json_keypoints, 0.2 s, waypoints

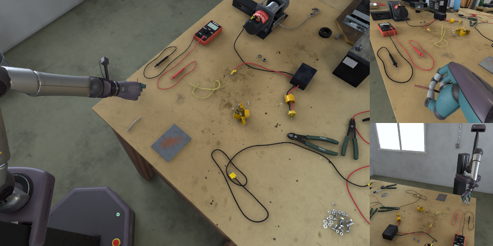R 517 -400 33, 52 -9 -85, -15 -99 2, 0, tips 18 38 106, 20 53 108, 6 45 62, -10 43 56, -22 42 51. Camera -154 -597 1036, 44 -1 -90, -4 -100 -1
{"arm": {"points": [454.9, -389.1, 134.5, 518.7, -390.3, 32.4, 515.8, -410.0, 32.8], "thumb": [18.4, 37.6, 105.9], "index": [19.7, 52.5, 108.0], "middle": [6.4, 45.2, 62.2], "ring": [-10.0, 42.8, 56.0], "little": [-21.6, 41.5, 51.3]}}

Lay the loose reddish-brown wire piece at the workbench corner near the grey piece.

{"arm": {"points": [472.1, -384.5, 101.6, 534.8, -381.8, -1.2, 532.6, -402.0, -1.1], "thumb": [19.0, 42.5, 103.1], "index": [19.7, 48.3, 104.9], "ring": [-10.1, 43.1, 55.8], "little": [-20.9, 41.4, 51.0]}}
